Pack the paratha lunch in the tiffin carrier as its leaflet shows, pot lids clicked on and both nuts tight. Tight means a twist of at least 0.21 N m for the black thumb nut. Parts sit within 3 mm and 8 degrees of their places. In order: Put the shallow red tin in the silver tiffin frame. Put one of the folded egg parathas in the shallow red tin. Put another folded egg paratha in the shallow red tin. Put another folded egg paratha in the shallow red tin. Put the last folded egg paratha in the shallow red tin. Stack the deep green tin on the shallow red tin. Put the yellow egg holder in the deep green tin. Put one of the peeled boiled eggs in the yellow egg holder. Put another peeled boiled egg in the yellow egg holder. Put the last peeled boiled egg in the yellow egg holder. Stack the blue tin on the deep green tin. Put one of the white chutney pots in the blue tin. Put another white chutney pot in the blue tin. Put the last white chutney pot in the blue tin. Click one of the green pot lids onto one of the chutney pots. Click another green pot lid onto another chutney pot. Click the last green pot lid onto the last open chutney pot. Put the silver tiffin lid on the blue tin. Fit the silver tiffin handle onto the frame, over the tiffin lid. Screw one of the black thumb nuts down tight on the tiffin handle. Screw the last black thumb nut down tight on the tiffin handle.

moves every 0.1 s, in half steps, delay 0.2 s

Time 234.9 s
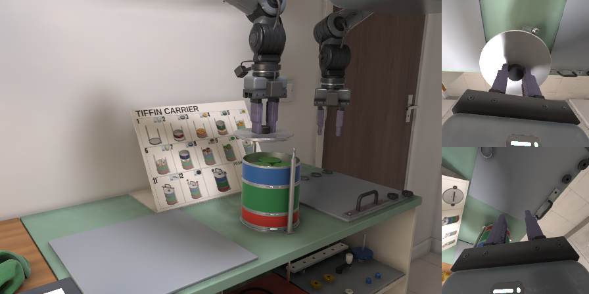C513 R580556526500600500597499477040e634446557 L530546485500600500588500548031e469448460

L508532503
L500526500
L498516498
L498506498
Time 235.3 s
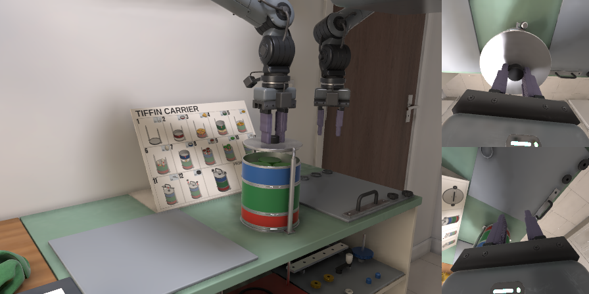C513 R580556526500600500597499477040e634446557 L533553486501600499588500548031e472453462

hold
L500500500
hold
hold
L500504500
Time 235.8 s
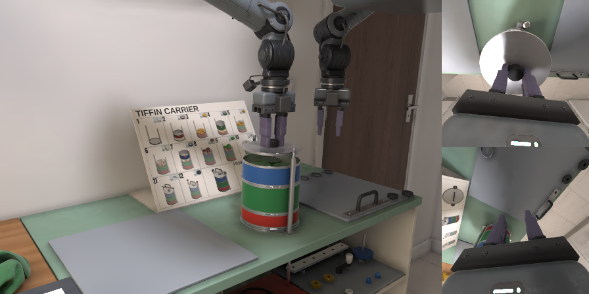C513 R580556526500600500597499477040e634446557 L533554485501600500588500548031e472454461

L500510500
L500514500
L500516498
L500516498
L500514500
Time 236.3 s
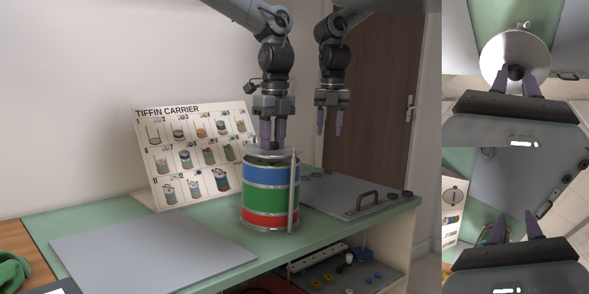C513 R580556526500600500597499477040e634446557 L533557485501600500588500548031e472456461

L500512500
L500510500
L500508500
L500506500
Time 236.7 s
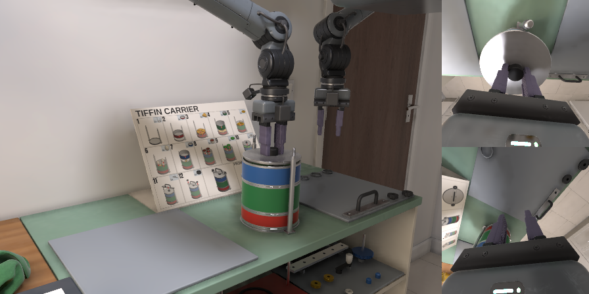C513 R580556526500600500597499477040e634446557 L533560485501600500588500548031e473458461

L500504500
hold
hold
hold
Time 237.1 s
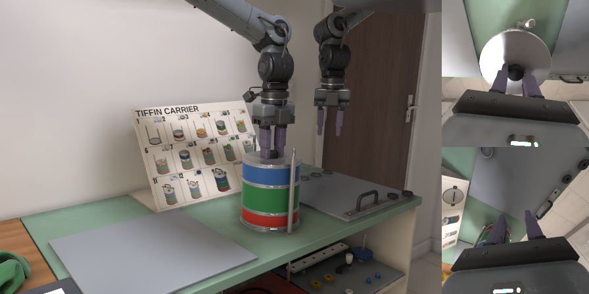C513 R580556526500600500597499477040e634446557 L533561485501600500588500548031e473458461

L500500500500500500514
L500500500500500500513
hold
hold
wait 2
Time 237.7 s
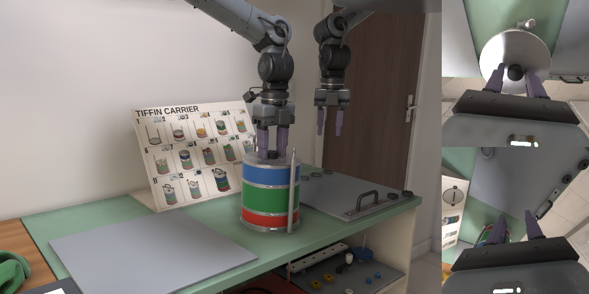C513 R580556526500600500597499477040e634446557 L533561485501600500588500548044e473458461

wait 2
R507506493500506500500 L500488500
R512514484500512500500 L498476500
R519522477500516500500 L495468497502500500500
R524528472500520500503 L491464493502500498496
R531534465500524500500 L476472485503500493500
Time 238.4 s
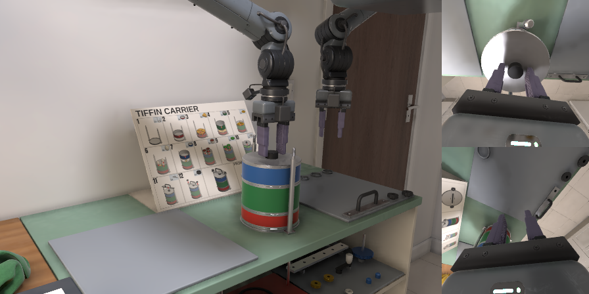C513 R581558524500600500596499471040e634448557 L532558485501600500588499548044e471456461

R535540463500528500500e529546490 L458482478506500489493
R538546456500532502495e534552485 L447490467508500487500
R542548453500534500494 L444494466508500485489
R542548453500536500500 L444496466508500483500
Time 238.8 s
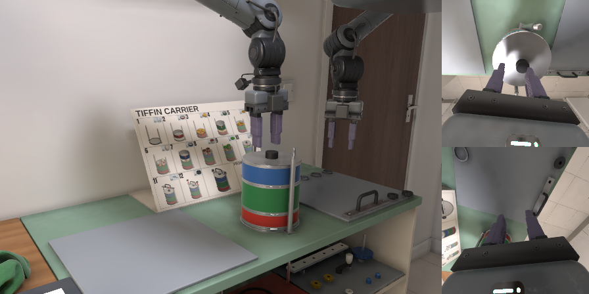C513 R589566516500600500588500453043e640458555 L525552481507600504588492547043e459452448

R542548453500536500500 L443498468508500483496e445490389
R540552456500532500500e529548480 L442500466508500485500e455488387
R533554463500530500500 L443498468510500484500
R520552473500524500500 L449496469508500485500
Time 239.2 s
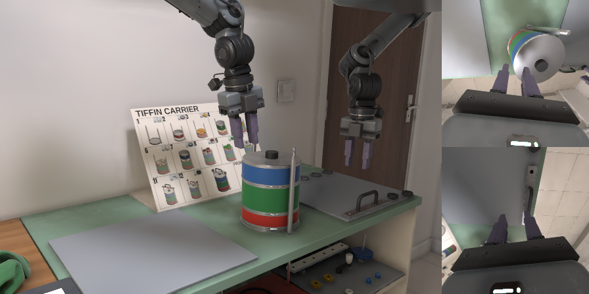C513 R598577506500600499572499431037e645468551 L513552474519598510586479547029e447450423

R510550484500516502500 L456496474506500487496
R505544493500508502500e508528485 L463498479506500489500
R502536498 L469498482505500491500
R498526500 L476498485503500493500
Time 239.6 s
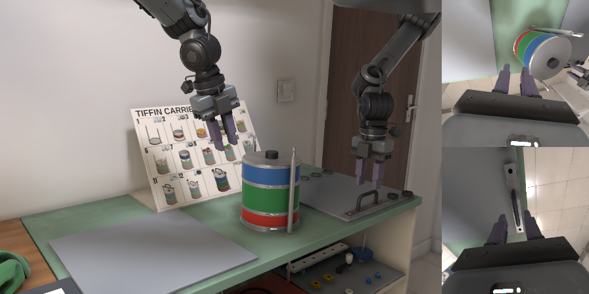C513 R602589501500600500560500420037e647476547 L502551467529594516583467545025e443449403

R498516502 L482500490
R502508500 L491502495502500498500
L498500500502500498503
L500500502500500500500
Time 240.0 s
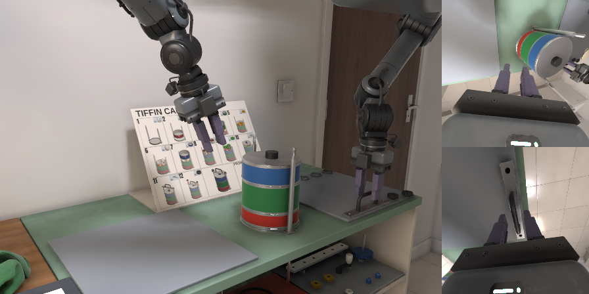C513 R602594501500600500560500420037e646478546 L497551464533593518582463544025e443448396

hold
L500500500
L500500500500500500503
L500500500500500500496
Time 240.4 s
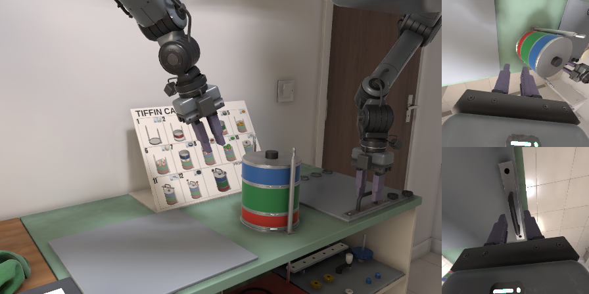C513 R602594501500600500560500420037e646478546 L497551464533593518581462544028e443449396

hold
hold
R500500500500500500463 L500500500500500500505
hold
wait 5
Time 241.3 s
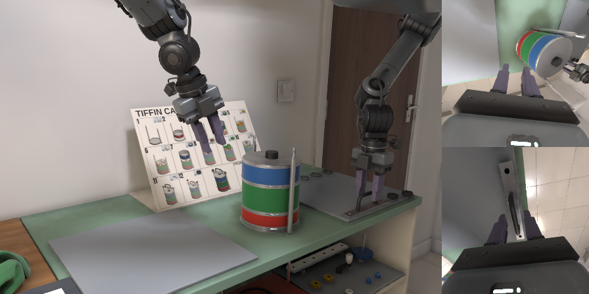C513 R602594501500600500560500420037e646478546 L497551464533593518581462544027e443449396

hold
hold
hold
hold
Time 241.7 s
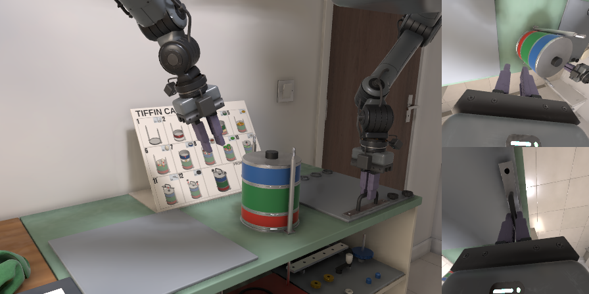C513 R602594501500600500560500420009e646478546 L497551464533593518581462544024e443449396

hold
R498490500
R498478500
R497468505
R497460507
R491450509500496500500
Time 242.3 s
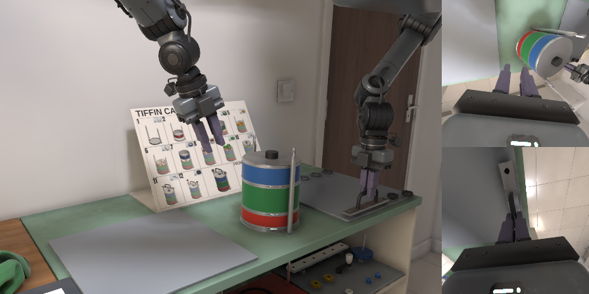C513 R602591501500600500560500420009e647476547 L497551464533593518581462544024e443449396

R483444511500490500500
R474442514500482498500e477470520
R464442517500474498500e461468522
R453442521500470500500e455468521
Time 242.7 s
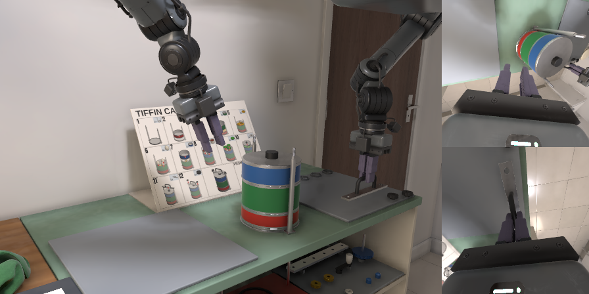C513 R599580503499600500564500423009e646470550 L497551464533593518581462544024e443448396

R449444522500466500500
R449444524500464500500
R451444523500464500500
R453442525500464500500
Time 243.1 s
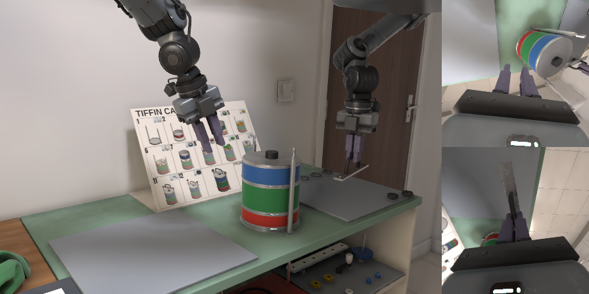C513 R589567507500600499581500441009e637463554 L497551464533593518581462544024e443449396

R453440525500466500500
R453442521500466500500
R454448515500464500500
R452456503500464500500e448458506
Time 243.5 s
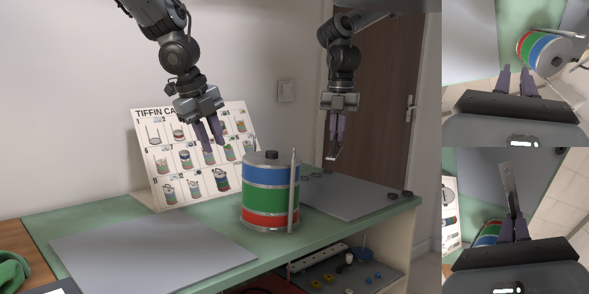C513 R578553513500600499594500465009e630454556 L497551464533593518581462544024e443449396

R452464491502464500500e430450502
R452474479502464500500e427464497
R453480469500466500500e430478492
R452484461498466500500
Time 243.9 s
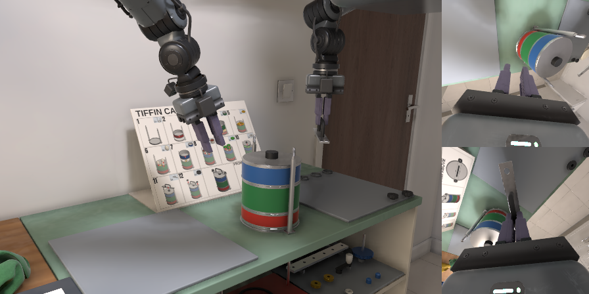C513 R568544513500600500600500493009e616445557 L497551465533593518581462544024e443448396

R453486456500464500500e423480483
R455484454500464500500e418466478
R455484456500466500500e425474475
R451484455500466500500e431486472 L500500500
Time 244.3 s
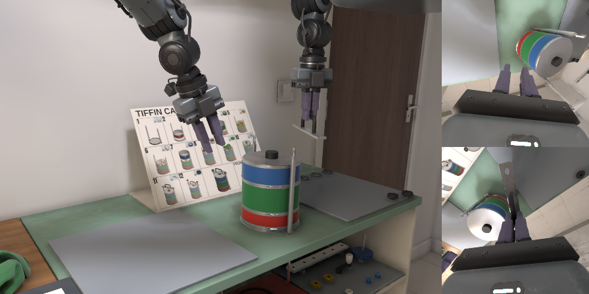C513 R557541504500600500598500521009e599440553 L497551464533593518581462544024e443449396

R449488453500468500500e433492469
R447490455500478500500e436494467
R445494456498488500500
R448500461498494500500
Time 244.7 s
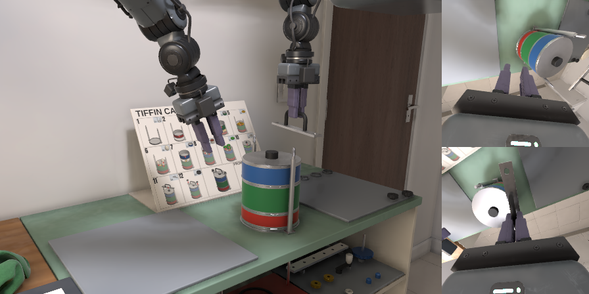C513 R546538493501600500590499544009e584438546 L497551464533593518581462544024e443448396

R455502470
R467510483
R480518491
R492520497
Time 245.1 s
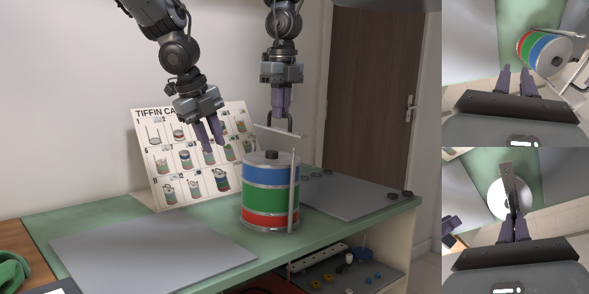C513 R535538486501600500588500547009e574440540 L497551464533593518581462544024e443448396

R496516499
hold
hold
hold
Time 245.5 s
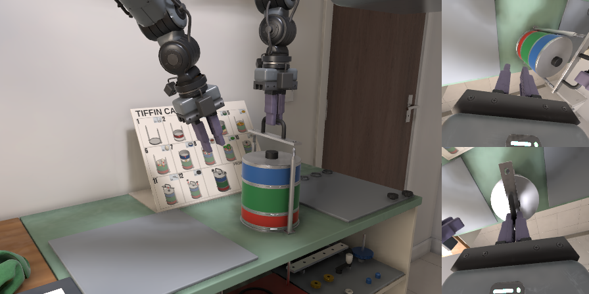C513 R533542485501600500588500547009e573442539 L497551464533593518581462544024e443448396

R502502502
R504506501
R502508500
R500508500
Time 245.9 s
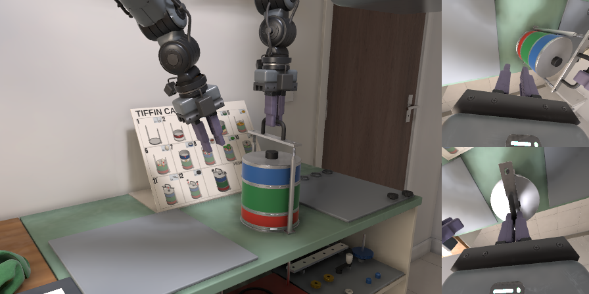C513 R534543485500600499588500547009e573443539 L497551464533593518581462544024e443448396

R500508500
R500508502
R500508502
R500506500
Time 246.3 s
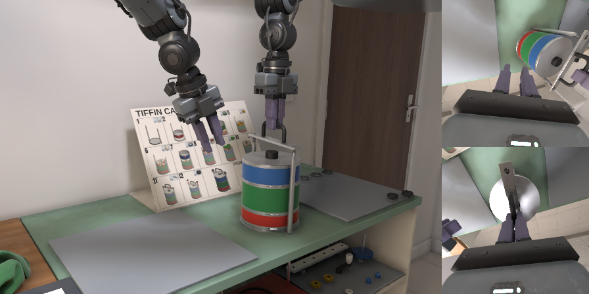C513 R534545485501600499588500547009e573444539 L497551464533593518581462544024e443448396

hold
R500500500
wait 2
R500504500
R500510500
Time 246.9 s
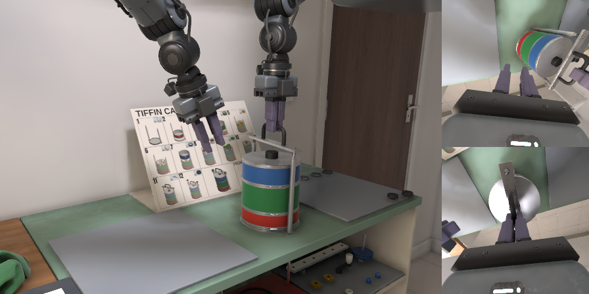C513 R534546485500600500588500547009e573444539 L497551464533593518581462544024e443448396

R502512500
R502512498
R500512500502500500500
R500512500
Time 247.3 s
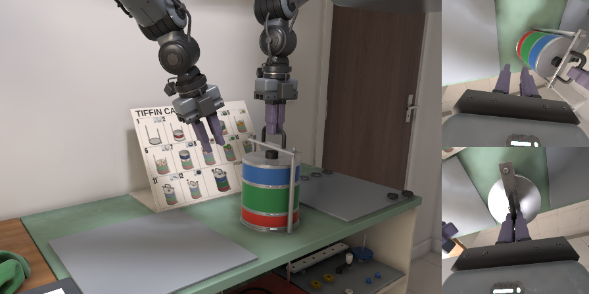C513 R534548485500600499588500547009e573446538 L497551464533593518581462544024e443448396

R500510500
R502512500
hold
hold
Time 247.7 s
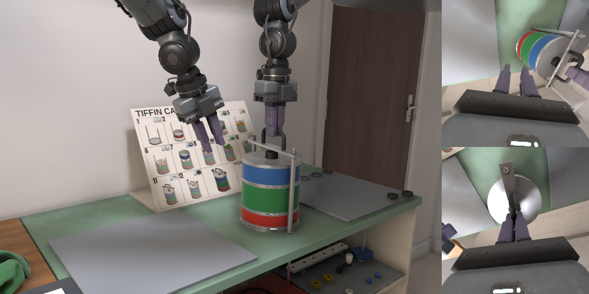C513 R534549485500600500588500547009e573447538 L497551465533593518581462544024e443448396

R502508500
R500502500
R500500500
R500498500
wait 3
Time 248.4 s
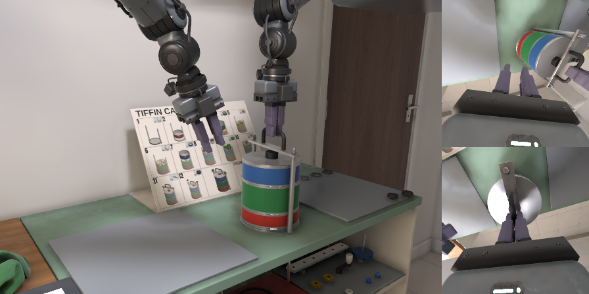C513 R534548485500600500588499547009e573446538 L497551464533593518581462544024e443448396

hold
R498500502
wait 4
R500502498
hold
hold
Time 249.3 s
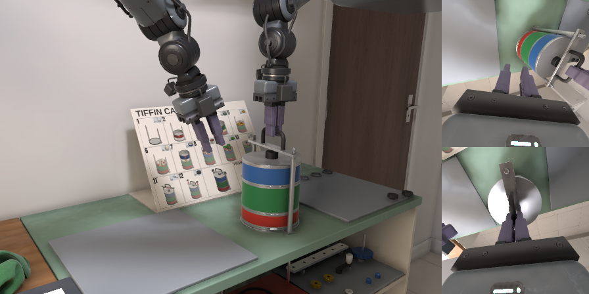C513 R534549485500600500588499547009e573447538 L497551464533593518581462544024e443448396

R500500500
hold
hold
hold
R500500498
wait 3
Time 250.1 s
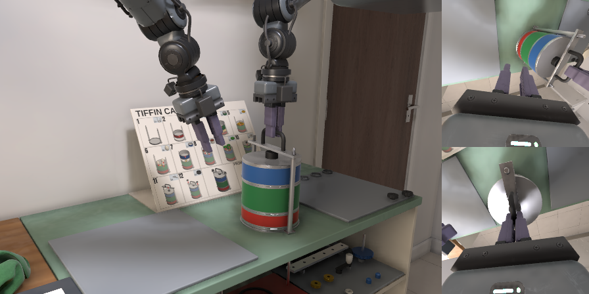C513 R534549485500600500588499547009e572447538 L497551464533593518581462544024e443448396

R500502500
R500504500
R500504500
R500504500
R500504500
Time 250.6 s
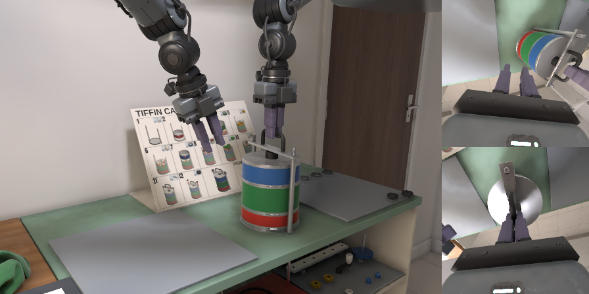C513 R534550485500600500588499547009e572447538 L497551464533593518581462544024e443448396

hold
R500502500
hold
hold
R500500500500500500521
hold
R500498502
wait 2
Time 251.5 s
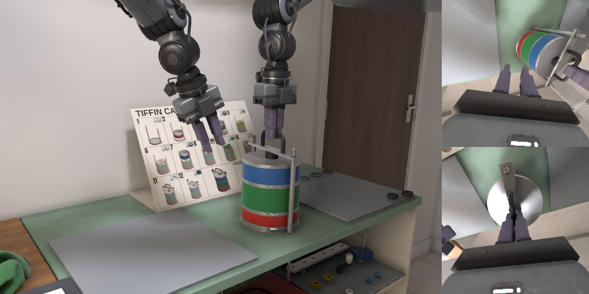C513 R534550485500600500588499547009e572448538 L497551464533593518581462544024e443448396

hold
hold
hold
R500490500
R500476500
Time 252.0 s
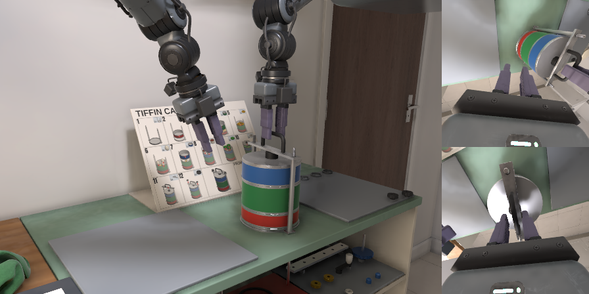C513 R534550485500600500588499547030e572447538 L497551464533593518581462544024e443448396

R502464502e503468506
R505460505500496500504 Le500498502
R521472519500490500500
R540490537500484500503
